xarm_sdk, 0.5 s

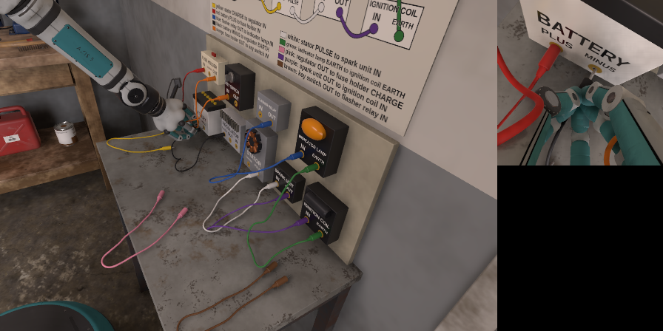R 715 12 51, 70 0 -71, -43 -80 -42, 3, tips 0 -8 147, 9 -2 147, 4 8 148, -7 10 145, -11 -4 146. Base. Camera 216 -711 553, 59 55 -59, 71 -70 5
arm.set_servo_cartesian([715.0, 11.7, 51.2, -149.5, -34.1, -46.7])
arm.set_gripper_position(16)
arm.move_thumb(0.0, -7.6, 147.3)
arm.move_index(8.9, -1.5, 146.9)
arm.move_middle(3.5, 7.8, 147.9)
arm.move_ring(-7.3, 10.0, 145.5)
arm.move_little(-11.1, -4.1, 145.7)
base.move(0.0, 0.0, 0.0)

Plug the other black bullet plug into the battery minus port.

arm.set_servo_cartesian([716.5, 13.0, 51.3, -149.5, -34.2, -46.8])
arm.set_gripper_position(0)
arm.move_thumb(0.0, 0.4, 142.3)
arm.move_index(-1.1, 0.5, 140.9)
arm.move_middle(-1.5, -3.2, 140.9)
arm.move_ring(-2.3, 4.0, 141.5)
arm.move_little(-3.1, -1.1, 141.7)
base.move(-0.1, 0.0, 0.0)
